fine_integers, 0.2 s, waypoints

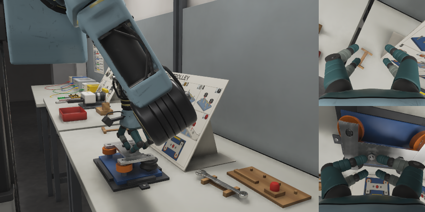R 263 5 62, 9 1 -100, -17 99 0, 15, tips 19 -16 108, 19 16 109, -19 15 109, -19 -15 109. L 397 429 224, 43 20 -88, 42 -91 0, 56, tips 19 36 131, 19 -36 131, -19 -36 131, -19 36 131. Base. Camera -11 -735 353, 42 89 -19, 90 -43 0
26339,479,6228,-2564,30415,68,1540,1861,-1566,10844,1857,1594,10867,-1857,1525,10854,-1857,-1545,10857,39718,42941,22447,-28784,-6408,-7181,5595,1859,3610,13082,1857,-3604,13085,-1857,-3611,13099,-1857,3619,13114,0,0,0

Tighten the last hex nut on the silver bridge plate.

25516,1787,6185,-14244,27086,660,1616,1860,-1559,10849,1857,1573,10866,-1857,1533,10784,-1857,-1554,10787,39697,42853,22507,-28840,-6338,-7213,5595,1860,3646,13083,1857,-3673,13088,-1857,-3682,13102,-1857,3646,13116,29,7,-11
